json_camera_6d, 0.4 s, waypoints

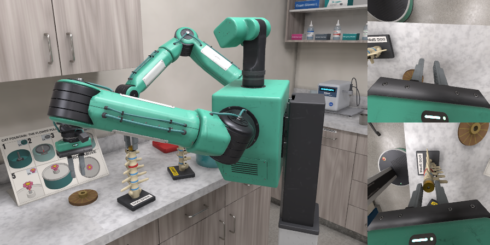R -207 93 1241, 4 96 28, -82 -14 56, 28. L -370 176 1095, 7 97 21, -84 17 -52, 22. Base. Camera 679, -3 -96 -28
{"right": {"position": [-0.207, 0.093, 1.241], "rotation": [-0.575, 0.252, -0.779, -0.818, -0.136, 0.559], "gripper": 0.028}, "left": {"position": [-0.370, 0.176, 1.095], "rotation": [0.544, 0.138, -0.828, -0.836, 0.175, -0.520], "gripper": 0.022}, "base": [0.000, 0.000, 0.000]}

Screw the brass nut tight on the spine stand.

{"right": {"position": [-0.207, 0.093, 1.241], "rotation": [-0.570, 0.253, -0.781, -0.821, -0.136, 0.555], "gripper": 0.039}, "left": {"position": [-0.369, 0.176, 1.095], "rotation": [0.550, 0.136, -0.824, -0.832, 0.180, -0.525], "gripper": 0.022}, "base": [0.000, 0.000, 0.000]}
